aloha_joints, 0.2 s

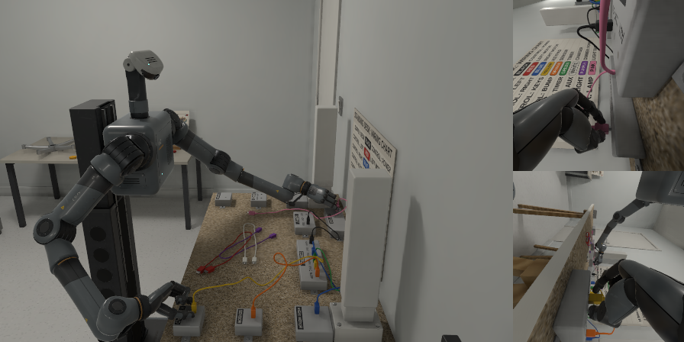R joints -45 28 25 89 -49 78 7, 281 -443 54, 88 11 -47, 4 95 30, 11, tips 17 27 123, 25 66 125, 6 44 75, -13 40 66. L joints 38 26 -31 36 -24 28 8, 795 241 61, 86 6 -51, -27 90 -35, 0, tips 14 -36 122, 25 -59 125, 6 -45 63, -14 -43 57. Torso joints 646. Base. Camera 498 -1399 808, -3 94 -34, 100 3 0
[0.662, 0.446, -0.543, 0.621, -0.413, 0.482, 0.133, 0.00, 0.014, -0.036, 0.122, 0.025, -0.059, 0.125, 0.006, -0.045, 0.063, -0.014, -0.043, 0.057, -0.779, 0.487, 0.432, 1.552, -0.860, 1.359, 0.125, 0.12, 0.017, 0.027, 0.123, 0.025, 0.066, 0.125, 0.006, 0.044, 0.075, -0.013, 0.040, 0.066, 0.646, 0.000, 0.000, 0.000]

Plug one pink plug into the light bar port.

[0.685, 0.427, -0.542, 0.550, -0.397, 0.510, 0.108, 0.00, 0.025, -0.065, 0.109, 0.023, -0.027, 0.108, 0.006, -0.045, 0.063, -0.013, -0.043, 0.056, -0.778, 0.488, 0.431, 1.556, -0.862, 1.354, 0.129, 0.12, 0.017, 0.027, 0.123, 0.025, 0.066, 0.125, 0.006, 0.044, 0.075, -0.013, 0.041, 0.066, 0.646, 0.000, 0.000, 0.000]
